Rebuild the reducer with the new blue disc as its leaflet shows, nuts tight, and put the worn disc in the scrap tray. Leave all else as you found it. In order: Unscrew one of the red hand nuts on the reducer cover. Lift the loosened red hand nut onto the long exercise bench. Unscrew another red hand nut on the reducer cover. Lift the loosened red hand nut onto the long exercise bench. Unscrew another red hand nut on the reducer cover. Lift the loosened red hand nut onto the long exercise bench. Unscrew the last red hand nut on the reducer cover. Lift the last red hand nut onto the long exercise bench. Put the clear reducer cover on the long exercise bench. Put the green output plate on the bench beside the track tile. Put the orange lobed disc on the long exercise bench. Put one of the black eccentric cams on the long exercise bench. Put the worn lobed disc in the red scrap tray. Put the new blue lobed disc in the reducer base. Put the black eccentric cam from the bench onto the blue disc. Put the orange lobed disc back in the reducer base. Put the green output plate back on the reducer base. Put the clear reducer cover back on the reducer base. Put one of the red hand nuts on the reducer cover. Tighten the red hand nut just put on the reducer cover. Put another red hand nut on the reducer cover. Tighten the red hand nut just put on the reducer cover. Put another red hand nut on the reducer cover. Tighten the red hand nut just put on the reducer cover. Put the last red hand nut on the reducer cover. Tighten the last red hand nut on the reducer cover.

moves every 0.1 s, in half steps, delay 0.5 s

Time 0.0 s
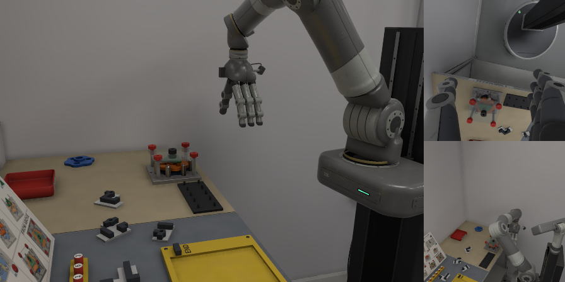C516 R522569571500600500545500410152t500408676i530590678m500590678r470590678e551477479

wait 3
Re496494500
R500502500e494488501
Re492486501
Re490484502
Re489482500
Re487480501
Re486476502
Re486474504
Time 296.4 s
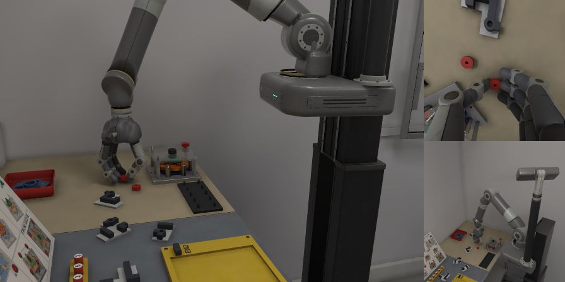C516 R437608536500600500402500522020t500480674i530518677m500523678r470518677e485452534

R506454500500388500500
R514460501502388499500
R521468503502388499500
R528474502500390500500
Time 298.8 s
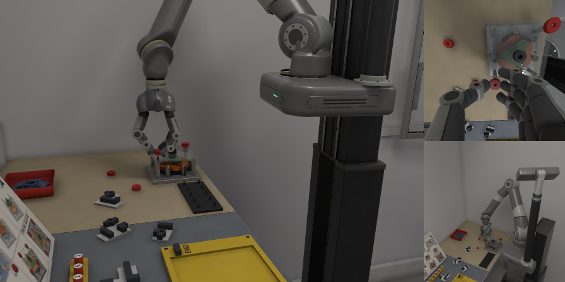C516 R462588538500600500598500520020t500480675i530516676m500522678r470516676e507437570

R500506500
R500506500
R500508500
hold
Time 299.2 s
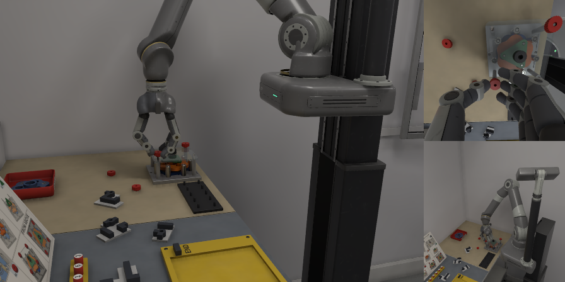C516 R462590538500600500598500520020t500480675i530516676m500522678r470516676e506438570

hold
hold
R500502500500518500500
R497502500500542500500t500508498i500499500m500490497r500499500
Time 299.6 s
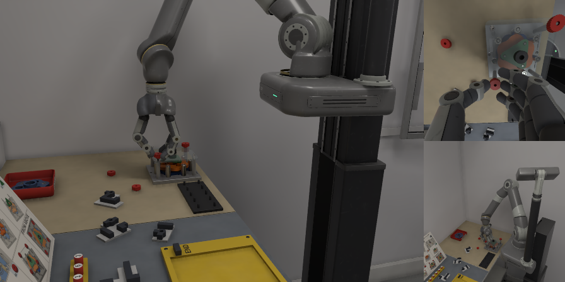C516 R462591538500600500598500520019t500480675i530516676m500522678r470516676e505439570

R498500501500572500500
R498500501500596500500m500489497
R498502501500608500500i500499500r500499500
R501502502500610500500
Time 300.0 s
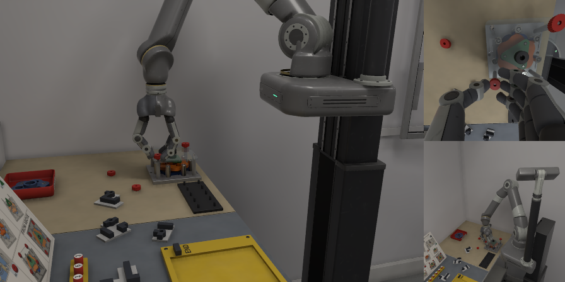C516 R462592538500600500599500514019t500479675i530516676m500522678r470516676e505439569

R501500502500612500500
R501502502500612500500t500508498i500499500m500487497r500499500
R500502500502612499500
R500500500502612499500
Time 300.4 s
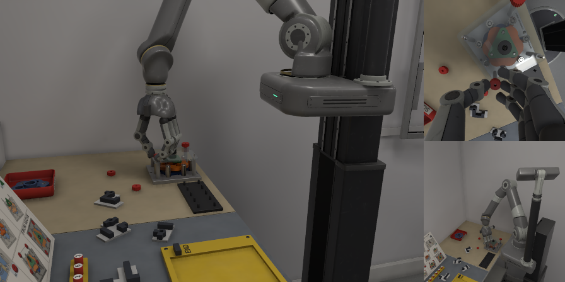C516 R462592538500600500591500459019t500480675i530515676m500522678r470515676e504437565

R500502500500612500500
R502502499500612500500t500509497i500499500m500487496r500499500
R502502499500612500500
R500502500500612500500
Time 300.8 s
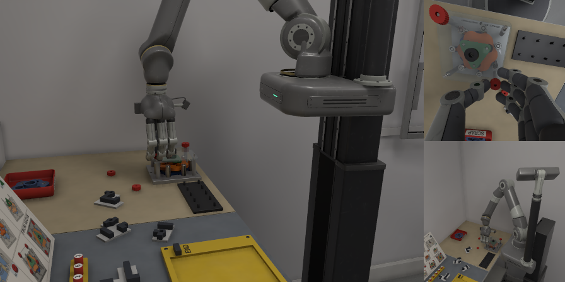C516 R462592539500600500518500402019t500480676i530514676m500522679r470514676e504434554

R502502499500612500500
R502502499502612499500
R499502498502612499500
R499502498500612500500
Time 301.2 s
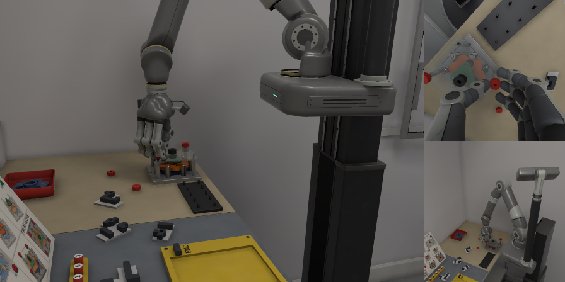C516 R463592539500600500437500422019t500480676i530513676m500522679r470514676e503433546

R499502498500612500500
R499502498500612500500
R499502498500612500500
R499502498500612500500
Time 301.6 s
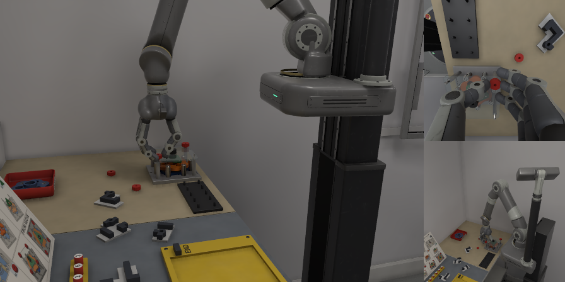C516 R463592538500600500400500497019t500480676i530513676m500522679r470513676e503432536

R499502498500612500500
R499502498500612500500
R497502500500612500500
R497502500500612500500e496514456
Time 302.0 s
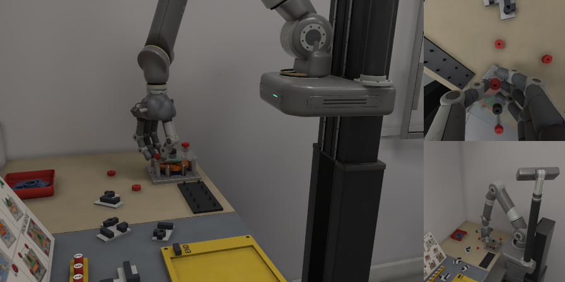C516 R462592538500600500433500574019t500480676i530513676m500522679r470513676e503433528

R498502501500612500500
R498502501500612500500
R498502501500612500500
R498502501500612500500
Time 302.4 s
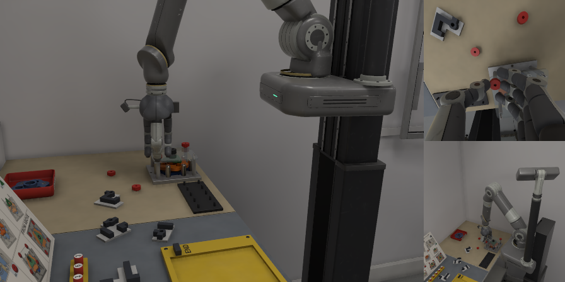C516 R462592538500600500513500599019t500480676i530513676m500522679r470513676e502434517

R498502501500612500500
R498502501500612500500
R500504500499612498500
R501504502499608498500i500499500m500486495r500499500
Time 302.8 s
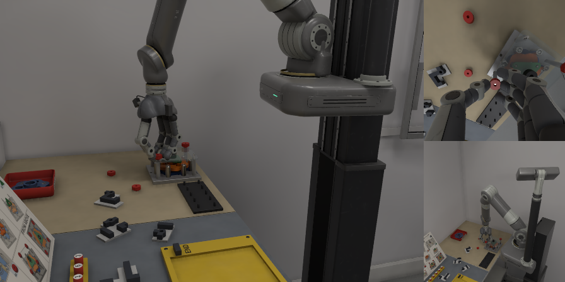C516 R462592538500600500584500554019t500480676i530513676m500522679r470513676e502438506

R501502502500586500500e501526462
R500502500502558499500
R500502500500530500500
hold
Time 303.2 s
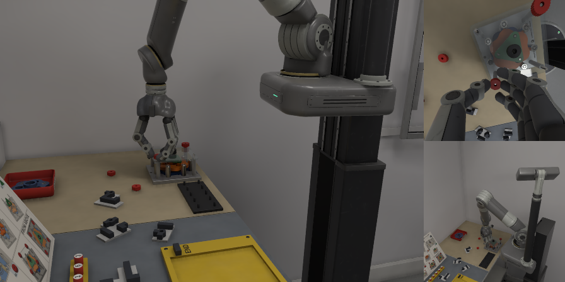C516 R462592538500600500596500471019t500480676i530513676m500522679r470513676e502445494

R500502500500500500500
hold
Rt500507498m500488497
R500502500500496500500t500503499m500496499
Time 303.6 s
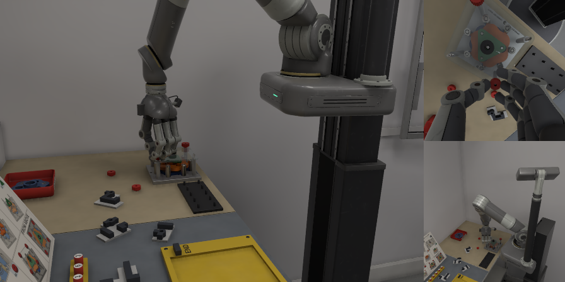C516 R462592539500600500572500430019t500480676i530512676m500522679r470512676e503449487

R500500500500494500500t500499500i500501500m500501500r500501500
R500502500500486500500t500498500i500502500m500502500r500502500
R500502500500472500500t500497500i500504500m500503500r500504500
R499500498500440500500t500496500i500505500m500504500r500505500
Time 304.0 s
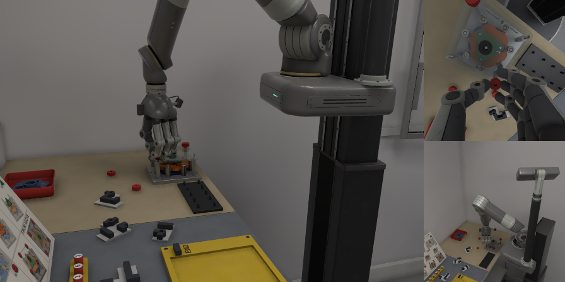C516 R462592539500600500571500430019t500480676i530512676m500522679r470512676e503449487

R500500497500406500500t500493500i500510501m500505499r500510501
R500500500500390500500i500510501m500502499r500509501
R502500499500386500500i500508501m500499499r500507501
R500498497500388500500t500499500i500504501r500504501e500470561
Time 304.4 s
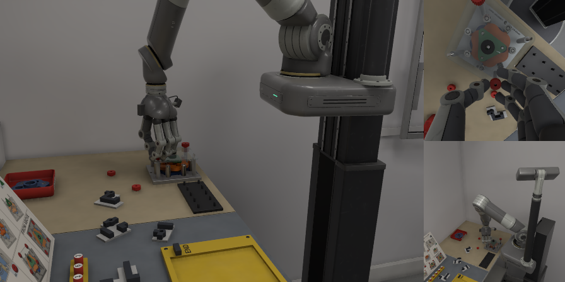C516 R462592539500600500577500436023t500478676i530513676m500524679r470513676e503448488

R502498499500388500500
R500500500500388500500
R502500499500388500500
R502500499500388500500
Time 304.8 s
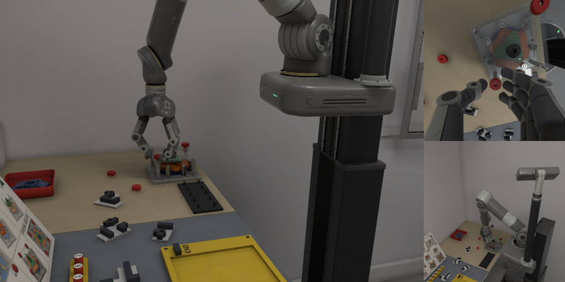C516 R462592538500600500599500513033t500472676i530524677m500528678r470524677e502441499

R503500500500388500500
R503498500499388498500
R503498500499388498500
R501500502500388500500
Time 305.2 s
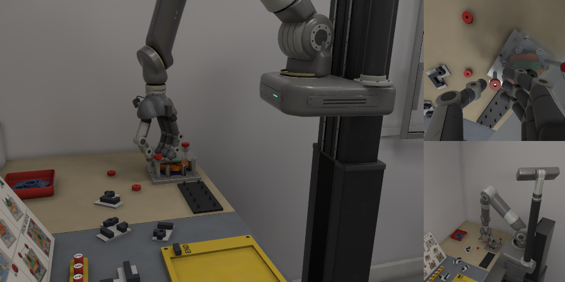C516 R462592538500600500563500578032t500472676i530526678m500527678r470525678e502437509

R501500502498388501500
R501500502499388498500
R501500502500388500500
R501500502500388500500
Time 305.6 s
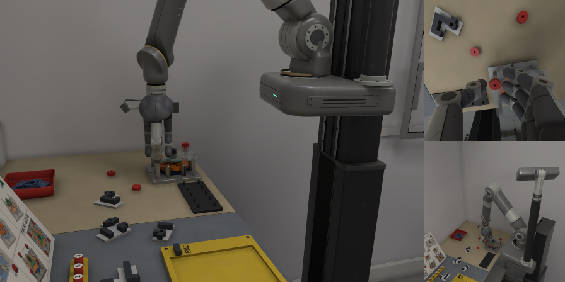C516 R462592538500600500471500596032t500472676i530526678m500527678r470525678e502434522

R501500502500388500500
R500500503500388500500
R500500503499388498500
R498500501499388498500
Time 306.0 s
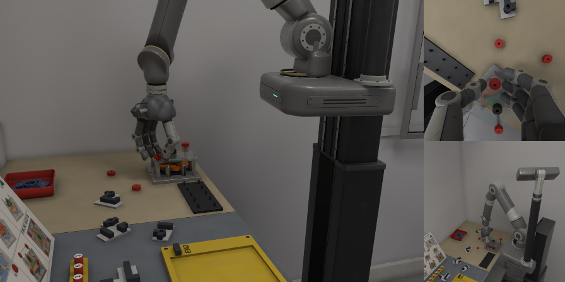C516 R463592538500600500408500539032t500472676i530526678m500527678r470525678e502432532

R498500501500388500500
R498500501500388500500
R498500501500388500500
R498500501500388500500
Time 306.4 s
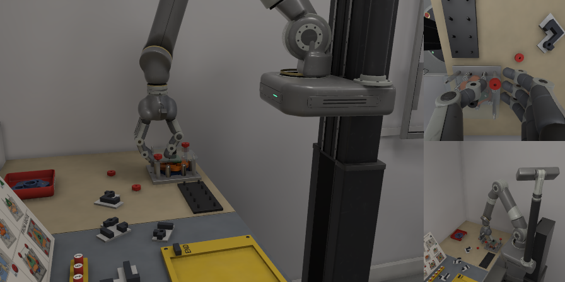C516 R463592538500600500411500455032t500472676i530526678m500527678r470525678e503432541

R499500498500388500500
R497500500500388500500
R497500500500388500500
R499500498500388500500
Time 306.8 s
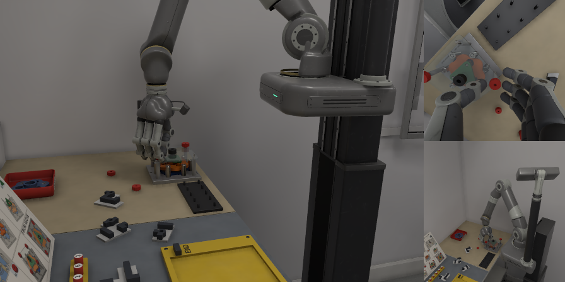C516 R462592539500600500467500406032t500472676i530526678m500527678r470525678e503433548

R499500498500388500500
R500500497500390500500
R500500497500394500500
R502500499500414500500
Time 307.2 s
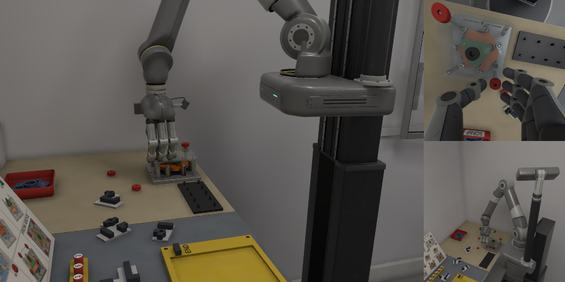C516 R462592539500600500551500414032t500472676i530526678m500527678r470525678e504435557

R500502500500440500500
R500500500500468500500
hold
hold
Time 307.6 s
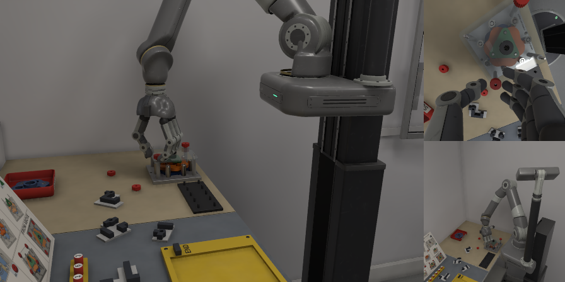C516 R462592538500600500598500482032t500472676i530526678m500527678r470525678e504438566

R500500500t500503500i500498500m500498500r500498500
R500500500500504500500t500511500i500489500m500489500r500490500
R500500500500508500500t500512500i500488500m500488500r500488500
R500500500500512500500t500501500i500501500m500500499r500501500
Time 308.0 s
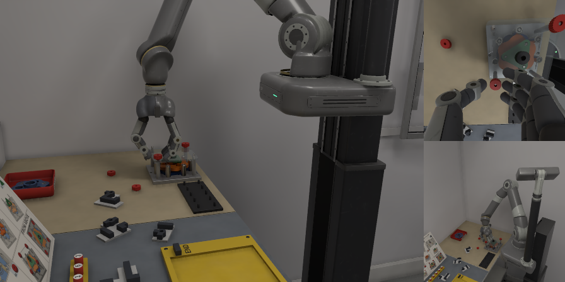C516 R462592538500600500598500521032t500472676i530526678m500527678r470525678e505440570

R497500500498528501500t500501498i500503499m500500498r500503499
R498502501500550500500t500505497i500503499m500497498r500503499
R500500500500576500500t500509495i500497498m500494498r500498498
R500500500500596500500t500508497i500497499r500497499
